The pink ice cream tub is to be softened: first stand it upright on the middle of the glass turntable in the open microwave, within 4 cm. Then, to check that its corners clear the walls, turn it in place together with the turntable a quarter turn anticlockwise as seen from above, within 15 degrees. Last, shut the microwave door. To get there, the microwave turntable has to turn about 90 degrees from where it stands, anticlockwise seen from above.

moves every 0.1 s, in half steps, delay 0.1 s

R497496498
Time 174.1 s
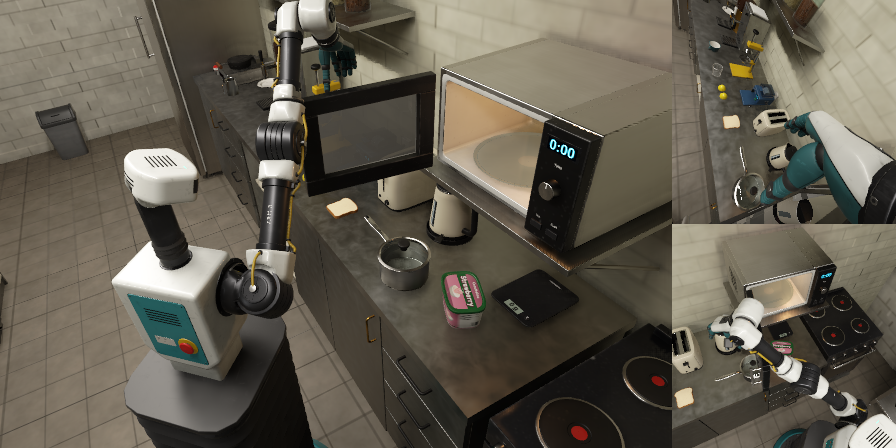C538 R488615557500600500531500595096t515488623i521606624m504606625r487607622l472604602e457620481

Rt500498499i500502499
Rt500492497i500509496m500505498r500503499
Rt498485492i500516491m500513492r500510495l499505497
Rt498481487i500522485m500519487r500513491l499511492
R494498498t502483487i500515488m500518486r500520485l498518484
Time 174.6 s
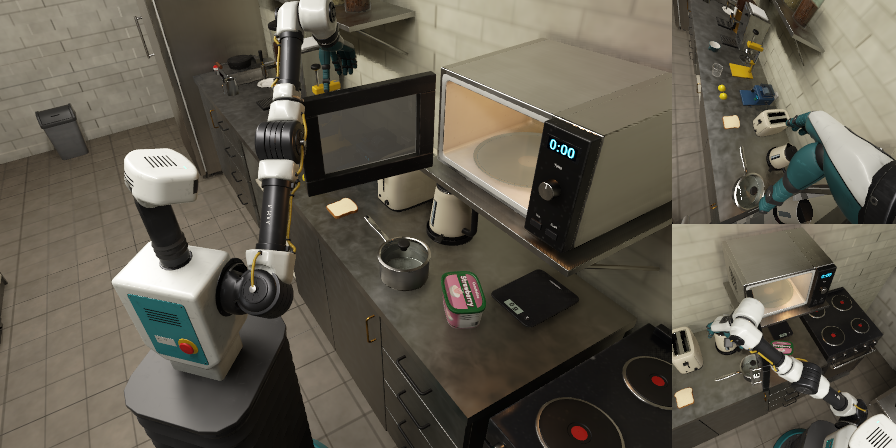C538 R488615557500600500531500595096t514477618i521614621m504614621r487612619l471607601e457619481

Rt502490490i500511489m500513489l499514487
Rt500495495r500511491
Rm500503498l499504495
Rt500499499l499503496
R500490493503500500500e505508506
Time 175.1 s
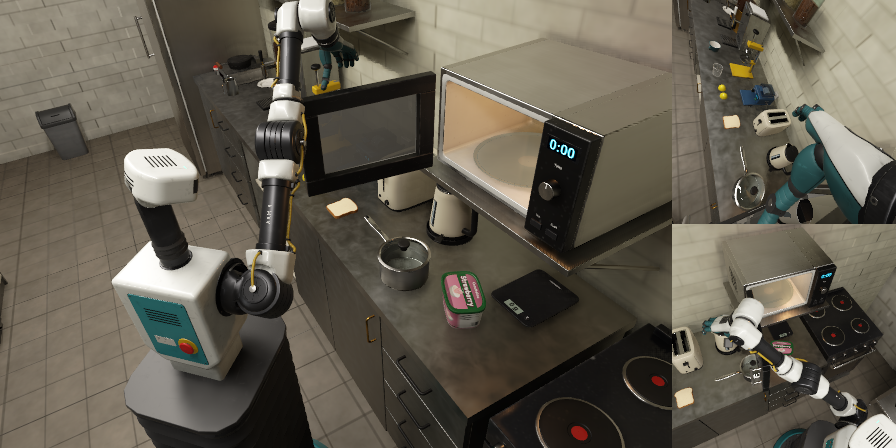C538 R488615557500600500531500595096t514464607i521630607m504630608r487631604l470623586e457620481

R505478489507500500500e511510505
R516456477513502502500e520504500
R529432464521502505500e527488483
R545412451531502508500e539486477
R558402444539502508500e549490474
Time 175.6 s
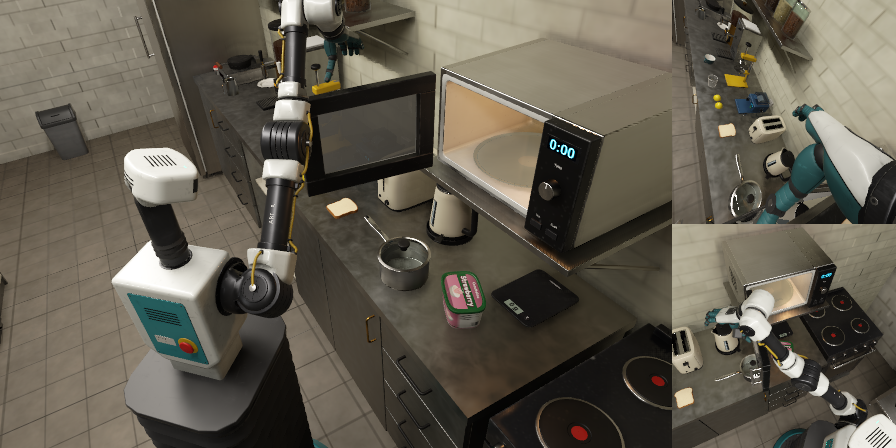C538 R492608554498600508532493594096t516464606i521630607m504631608r487631604l470623586e460620480

R568410443543502509500e558506485
R574420445546504509500e566522494
R577444452547504507500e574544507
R573466457544506505500
R571482460545506503500
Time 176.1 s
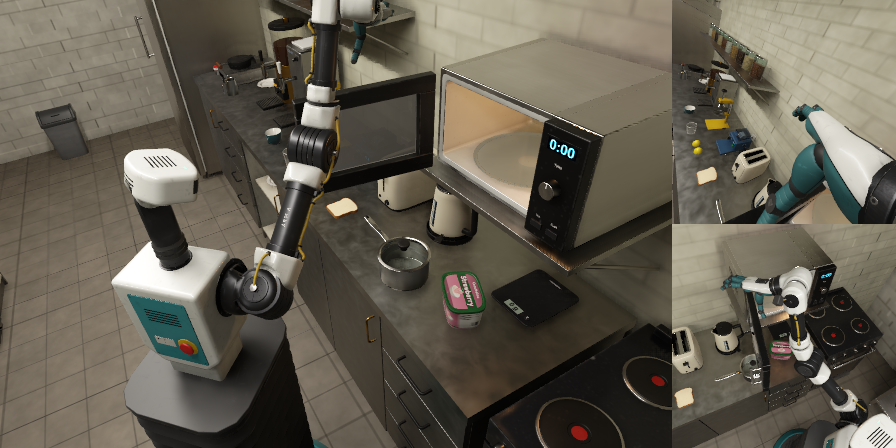C538 R512586541492587548537457583096t516464606i521630607m504631608r487631604l470623586e475623477

R565500461542506501500
R563518462543508499500
R560534462541508498500
R562550463544510495500
R559564464543510492500
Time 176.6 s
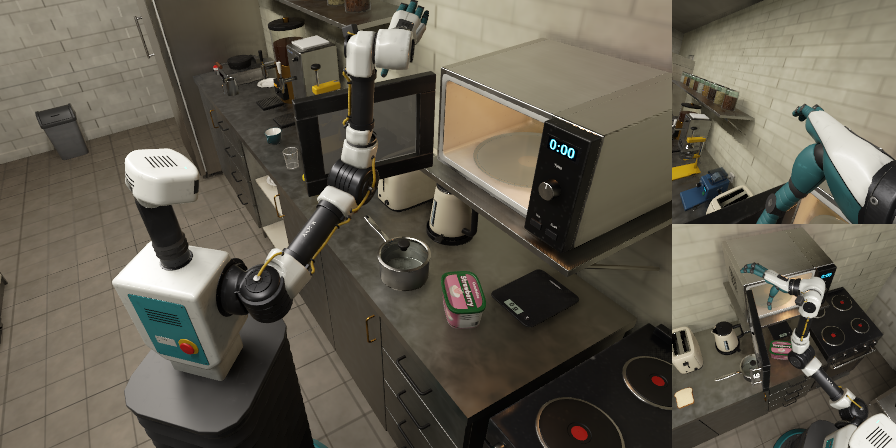C538 R528588534496566575541433561096t516464606i521630607m504631608r487631604l470623586e495648481

R549572467541508488500
R539572474539504487500
R530572480535500486500
R525570486532498484500
R521566491527494480500
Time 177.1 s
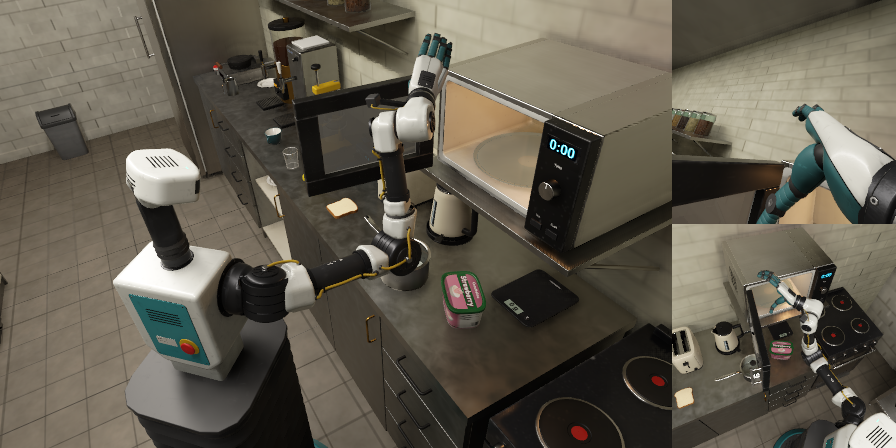C538 R542607527507534594534411530096t516463606i521630607m504631608r487631604l470623586e517687460

R517564497524488478500
R513564499521484478500
R510568500519484477500
R505572496518482479500
R498580493518482479500
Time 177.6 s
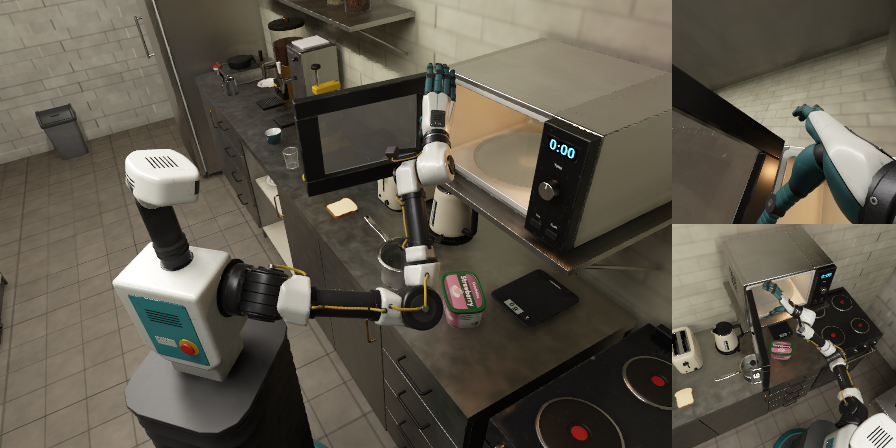C538 R545622526503516599516402515096t516463606i521630607m504631608r487631604l470623586e524698425

R491592491516480482500
R481610491511480485500e495492439
R474620491505480486500e493500452
R468624489501480488500e491508461
R469622485497482490500
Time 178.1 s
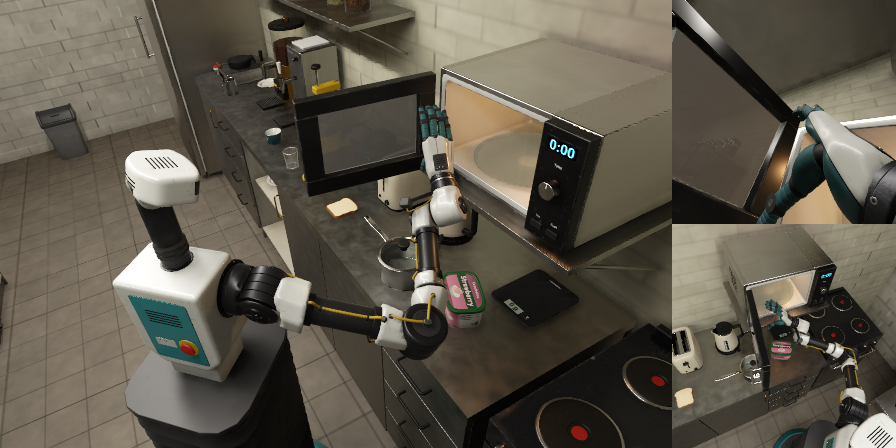C538 R543647525489505599499400505096t516463606i521630607m504631608r487631604l470623586e524697407

R469624482495484494500
R474622478492488497500
R476622475491490499500
R481622471489492502500
R485620469488494503500
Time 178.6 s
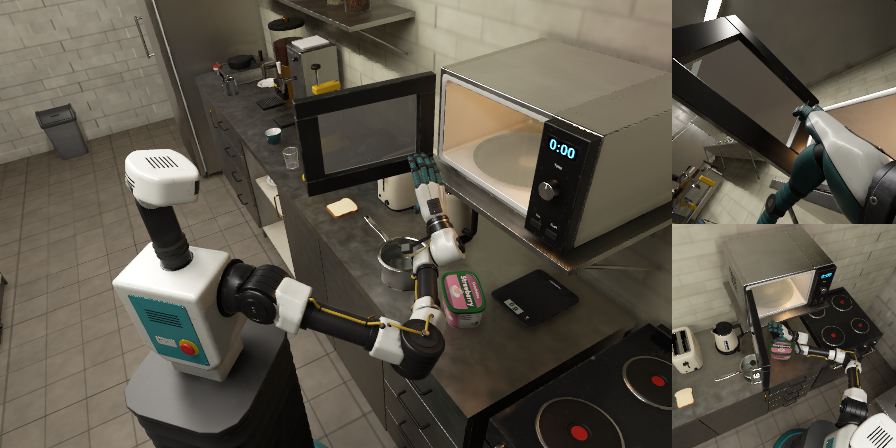C538 R536679520478509597494401508096t516463606i521630607m504631608r487631604l470623586e521701399

R492620464484496508500
R498616462483498513500
R509616457481502519500
R520614453478506524500
R531606451477508528500
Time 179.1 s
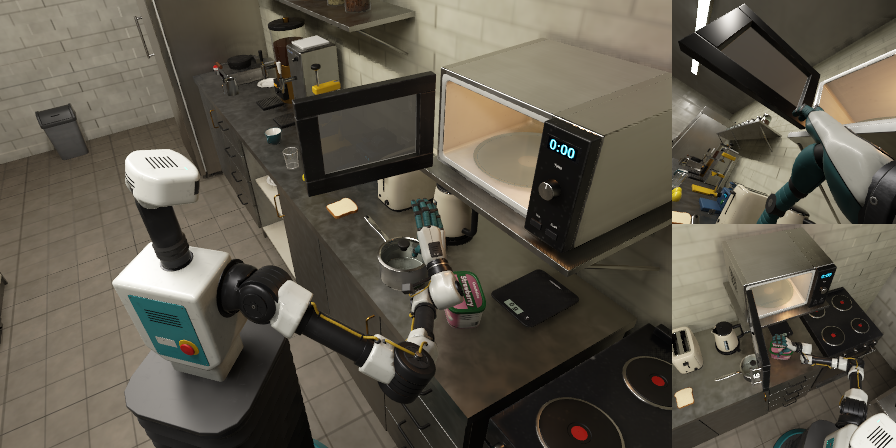C538 R536714510474520595505403522096t516463606i521630607m504631608r487631604l470623586e515710392

R539600447478512534500
R544594443481516540500
R549586439483520547500
R552576442487522548500
R550566445492522549500
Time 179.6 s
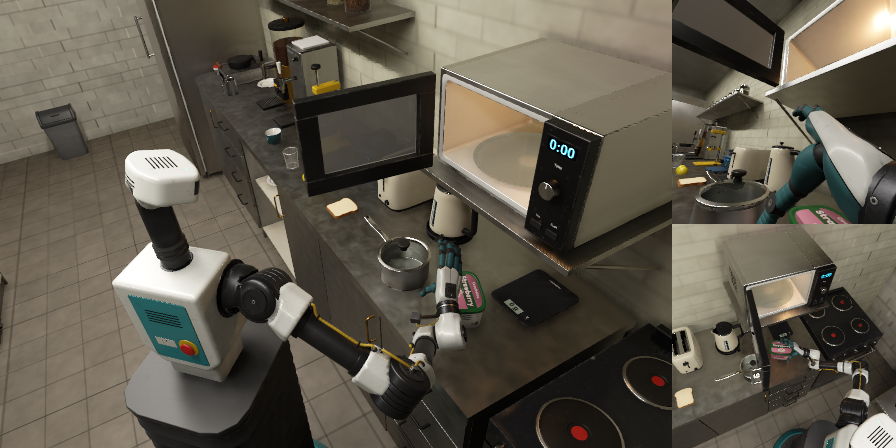C538 R548739495478527594541416534096t516463606i521630607m504631608r487631604l470623586e511712385

R549558449496524549500
R547552453499526549500
R545546456500526547500
R540542462501524546500
R532534474503520537500
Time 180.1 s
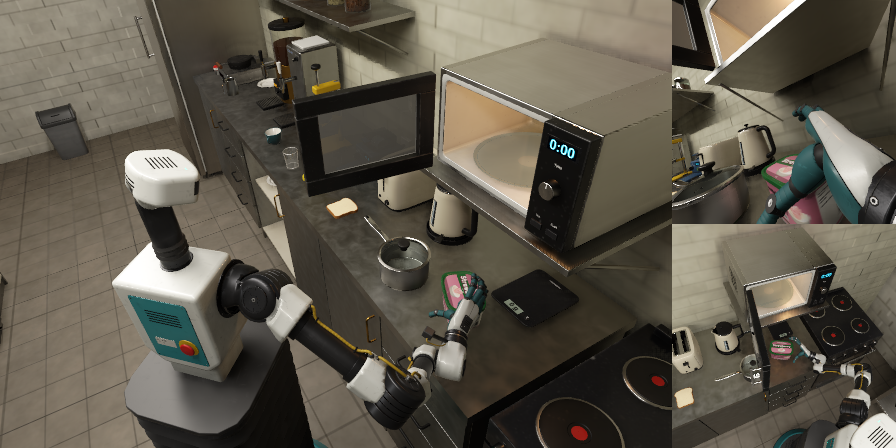C538 R561753482488521597578442522096t516463606i521630607m504631608r487631604l470623586e508713381

R522524484503516527500
R510510493501508516500
R503502500
R499498502
hold
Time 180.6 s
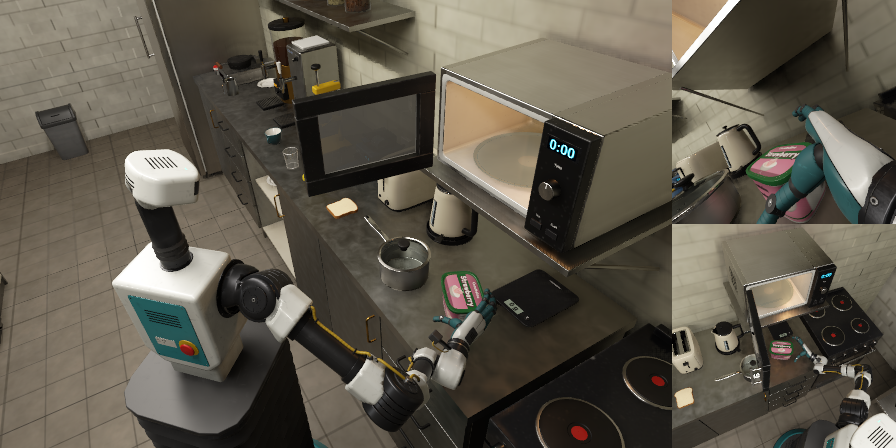C538 R566758479493517598589457514096t516463606i521630607m504631608r487631604l470623586e507714380

hold
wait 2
R496492502
R495490504
hold
hold
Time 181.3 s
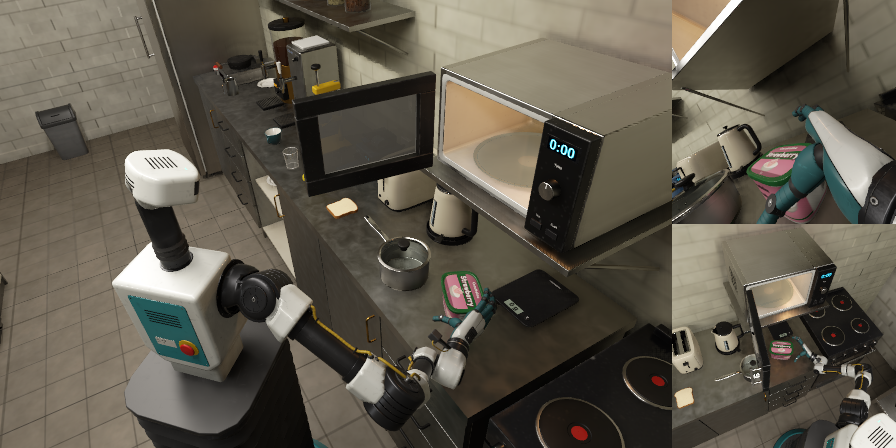C538 R565758479493517598589456514096t516463606i521630607m504631608r487631604l470623586e507713380

R499496502500502500500
R504498498502504504500
R509502494503508510500
R514510491504514518500
R515516489505518524500
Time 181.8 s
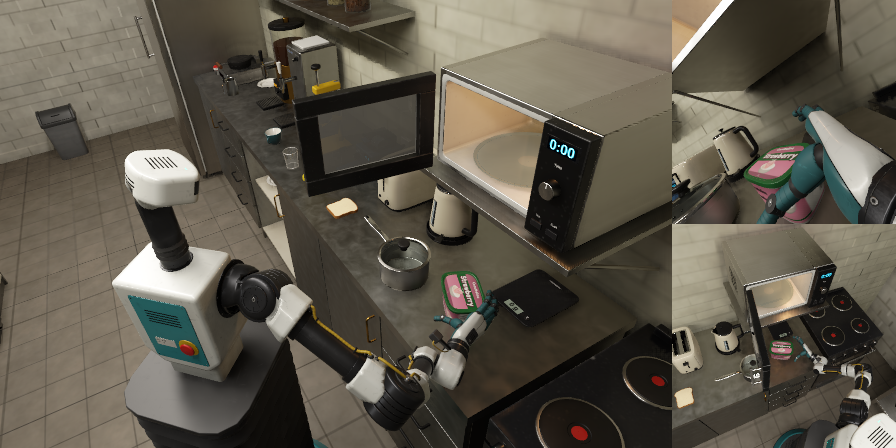C538 R567758478495516599591459511096t516463606i521630607m504631608r487631604l470623586e507713380

R513522492506520529500
R507528498508518530500
R500534507506518532500
R495538516506516532500
R492532529506512526500
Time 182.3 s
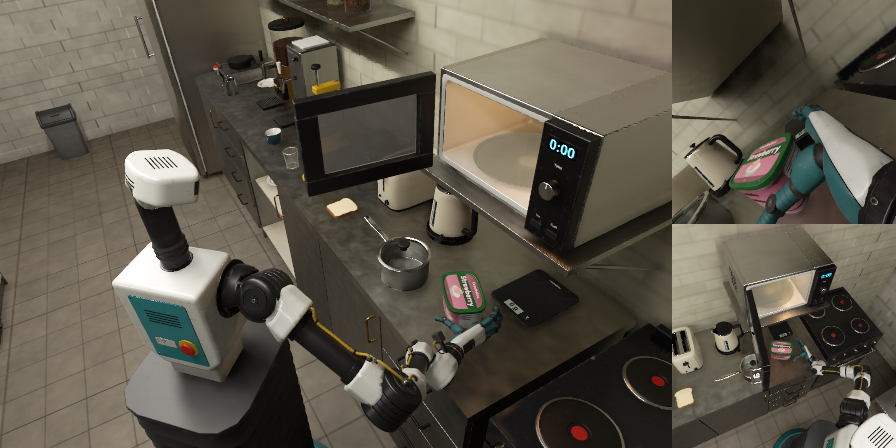C538 R570766477509510599599485493096t516463606i521630607m504631608r487631604l470623586e506716381

R492528534503508520500
R495518538502504511500
R498510540501502506500
R498504536
R500500530498500499500
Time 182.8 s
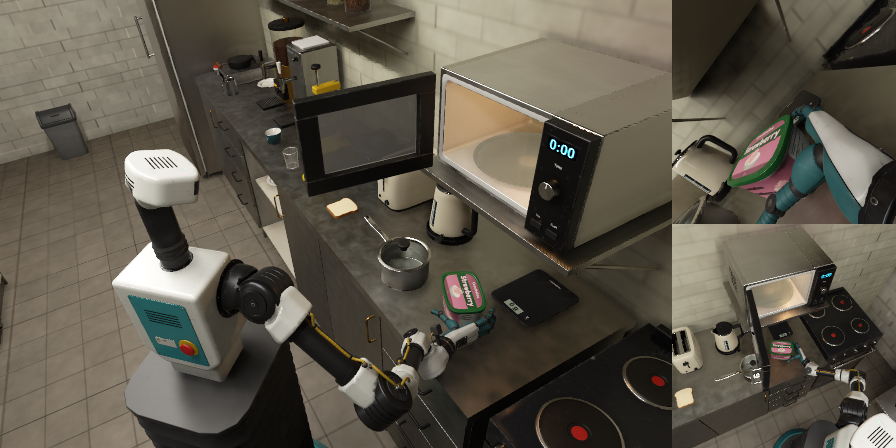C538 R569772486513508599599498487096t516463606i521630607m504631608r487631604l470623586e502725386

R500496517
hold
hold
Rt500504505i500494505m500495505r500495505l502495506
Rt500505505
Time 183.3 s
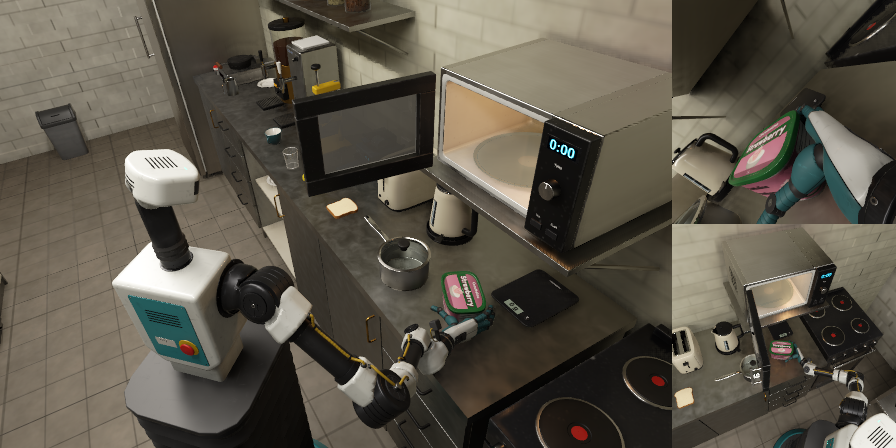C538 R570772489513508599599498487096t516464606i521630607m504631608r487631604l470623586e501727389

Rm500494504r500495504l502495506
Rt500504503i500495504m500494504r500494504l501495505
Ri500495504m500494504r500494504l500495505
Rt500503502i500495504
Rt500503502i500494504m500495504r500496503l500495504
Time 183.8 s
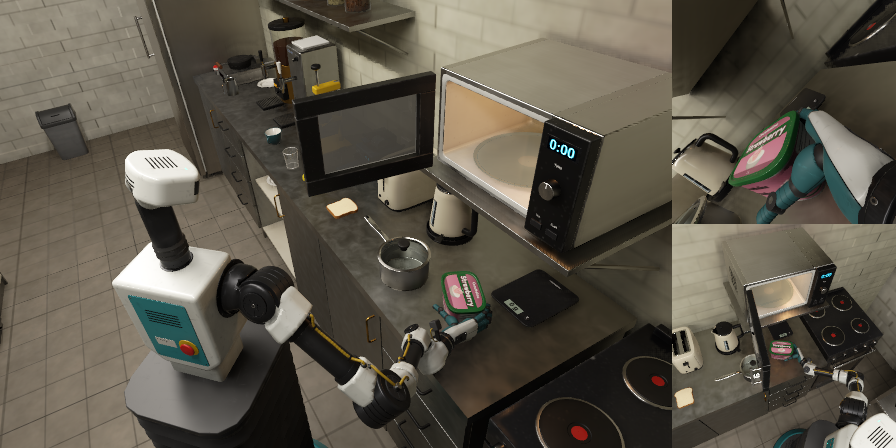C538 R570772489513508599599498487096t516470612i521622614m504622615r487623611l472615595e501727389

Rt500503502i500494504m500495503r500496503l500495504
Rt499504502i501499500m500495503r500496503
Rt500504502m500495503r500496503l500496503
Rt500505503m500496503r500496503l500493504
Rt500504503i500502499m500496503r500496503l500494504
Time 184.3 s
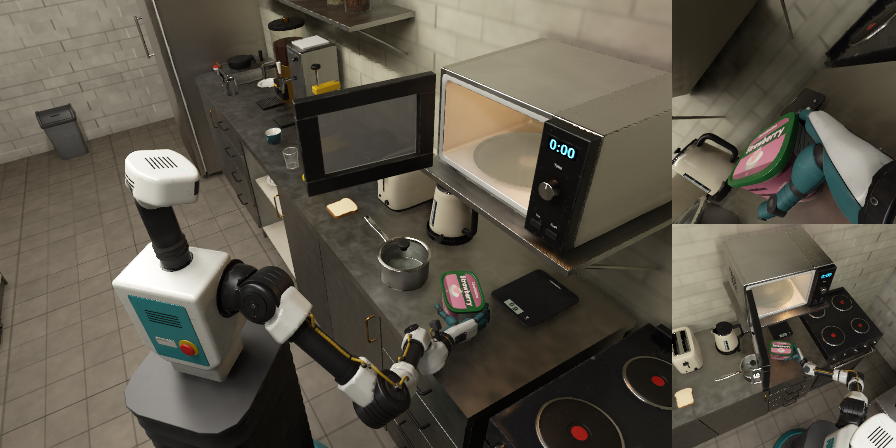C538 R570772489513508599599498487096t515476616i521618616m504614620r488616616l472607600e501727389

Rt500504503m500496503r500495503
Rt500504503m500495503r500495503l500502499
Rt500504502m500495503r500495503
Rt500507503m500499500r500495502
Rt500507503r500495501
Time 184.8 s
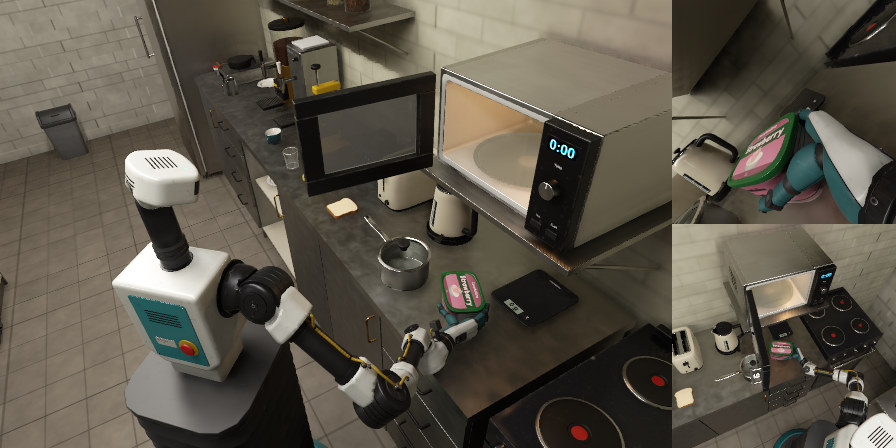C538 R570772488513508599599497487096t515481620i521619616m504610624r488610620l472605602e501727389

Rt500505502r500495501
Rt500503502r500501500
Rt500503501
Rt500503501
Rt500501500r500502499l500501499
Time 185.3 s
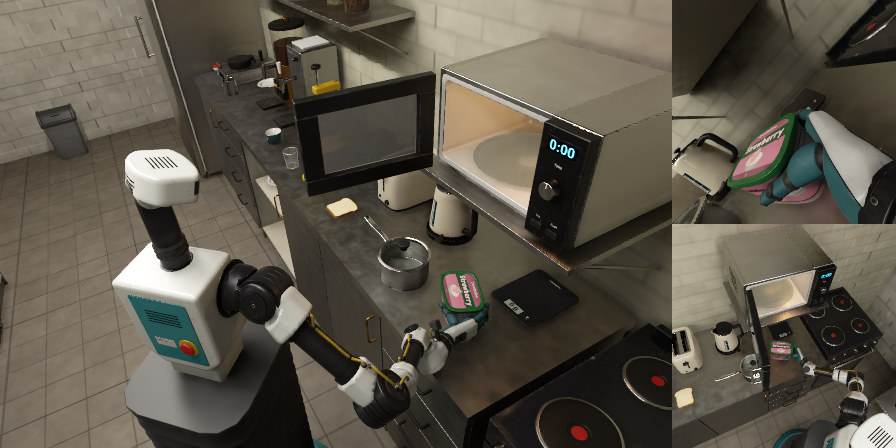C538 R570772489513508599599497487096t515488623i521619616m504610624r488608621l472606601e501727389

Rt500516503i500492503m500494501r500501500
Rt501533504i500484506m500489502r500499500
Rt502546501i500479507m500486502r500496501
Ri500486504m500484501r500498500l499502499
Rt501542500i500487504m500483502r500496501l499501499
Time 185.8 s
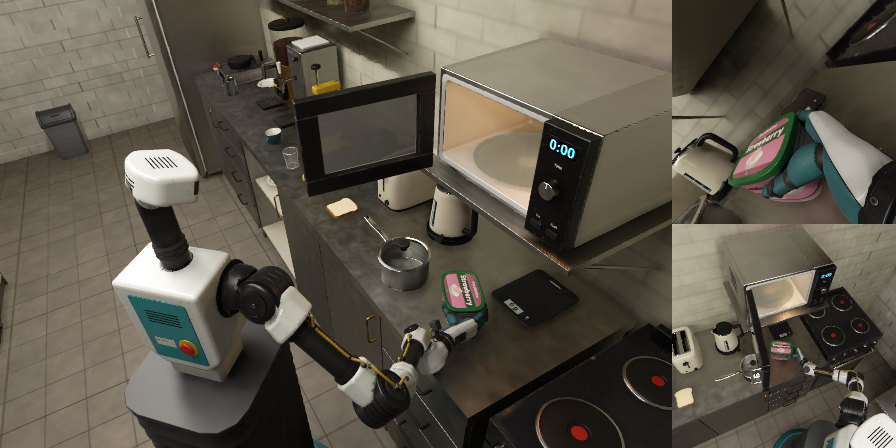C538 R570772489513508599599498487096t515495625i520612619m504610624r488609621l473605602e501727389

Rr500495501
Rr500494502l500501499
Rl501500500
hold
R499498502m501482502r500495501l500499501
R500498500
hold
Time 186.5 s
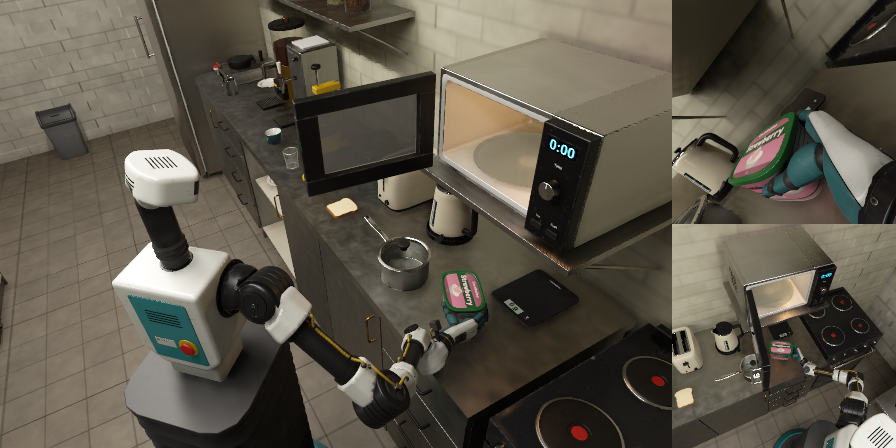C538 R570772489513508599599497487096t515496625i520612618m504610624r487609621l473605601e501727389

Ri500487504r501493502l500501500
hold
R499498502
hold
R499492502
R499482502
R499468502
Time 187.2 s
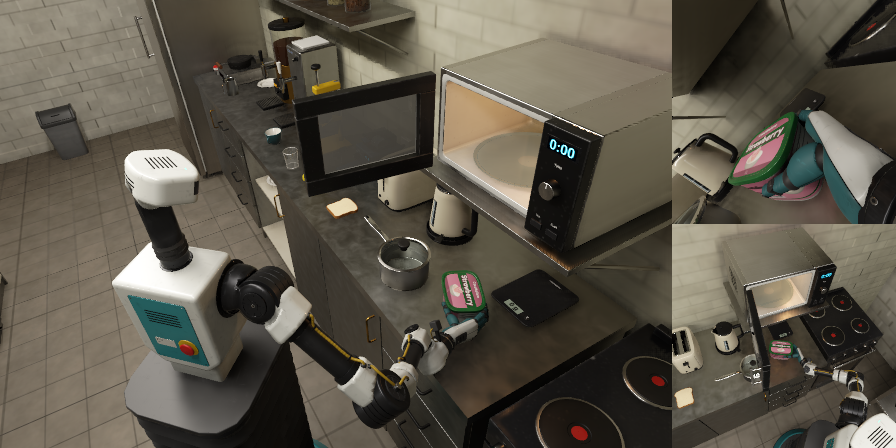C538 R570772488513508599599497487096t515496625i520612618m504610624r488608621l472605602e501727389

R498454503
R496450502t502541500i500489504m501481502r501494502
R496454502
R497470500
R499482502
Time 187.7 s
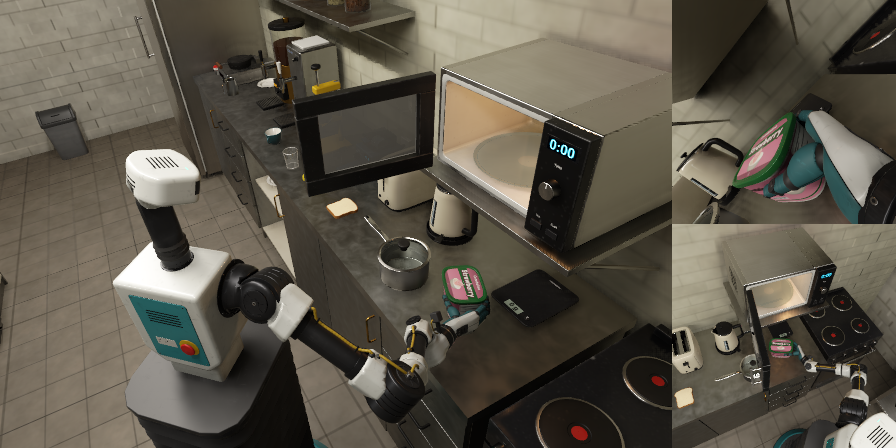C538 R570763488513509599599498487096t513496625i520612619m503610624r487609621l472606601e508717386

R496492502
Rt504540500l499499500
hold
hold
Ri500489503m502481502r501495501l498500500
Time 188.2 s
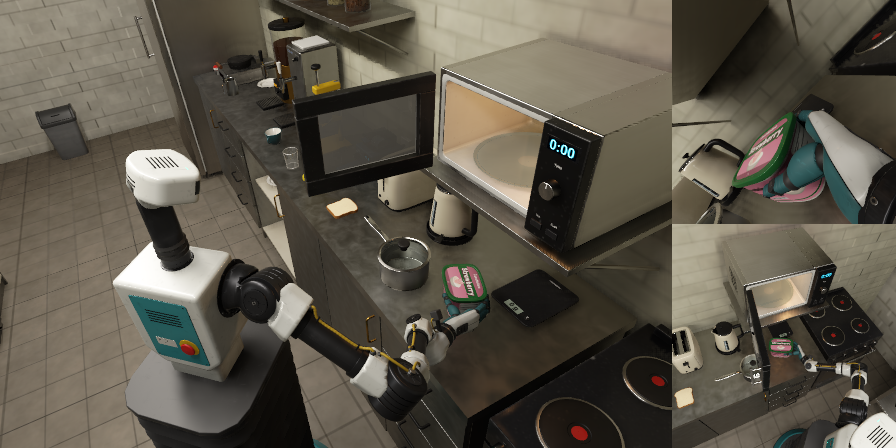C538 R570762489513509599599498487096t514496625i520612619m503610624r487609621l472605602e509715386

hold
R496492499
Ri500490503r501492502
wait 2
R492492504504504498500
R484490505504510498500
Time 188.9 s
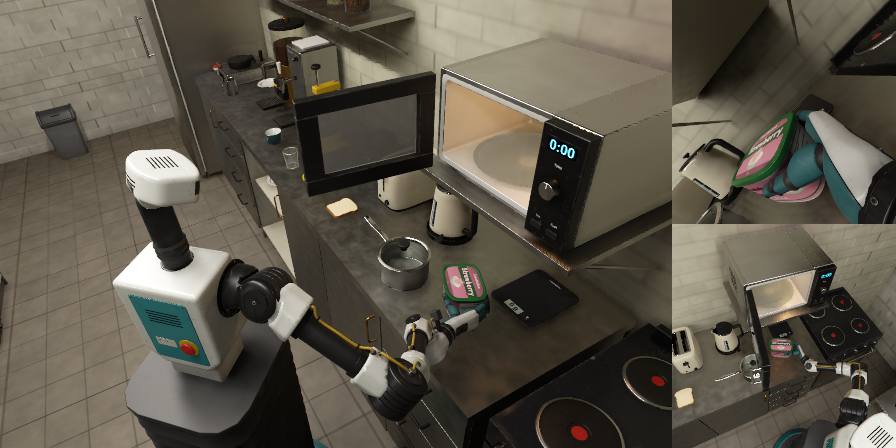C538 R570762488513509599599498487096t515496625i520612618m503610624r487608621l472605602e510715386

R470486508507520498500
R459482509507530498500
R451476513507536498500
R447470516504538498500
R447464516503538500500t501540500i501491503r501491502l499500500
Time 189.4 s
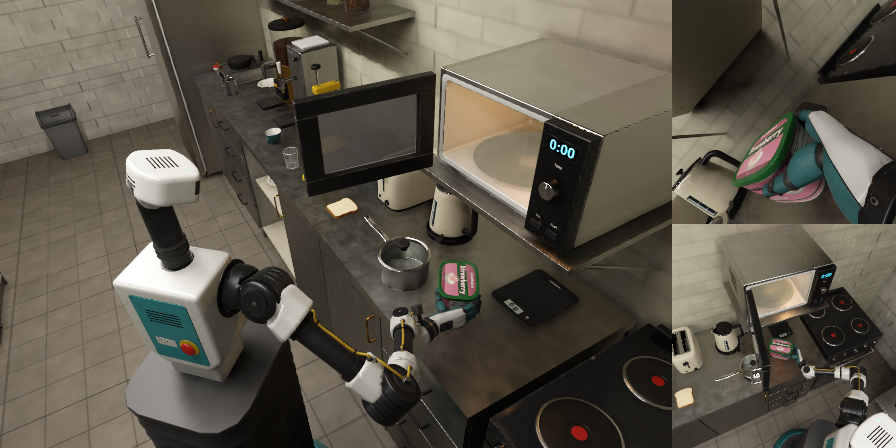C538 R563760490532505595595497468096t515496625i520612618m503610624r487608621l471605602e505721386

R449458512503538500500
R452452512503538500500
R453446510501538498500
R453438510501538498500
R454432506501538498500
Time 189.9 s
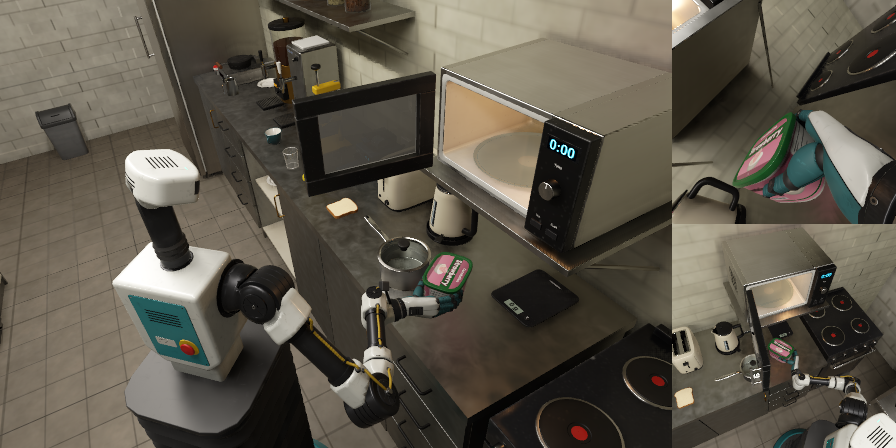C538 R552750492562505578578497438096t514496625i520612618m503610624r487608620l471605602e495736393

R456426503503538500500
R458420499502538497500
R462410497502538497500
R463404493502538497500
R465396490502538497500t501539500i500492503m503480502r501491503l499498501
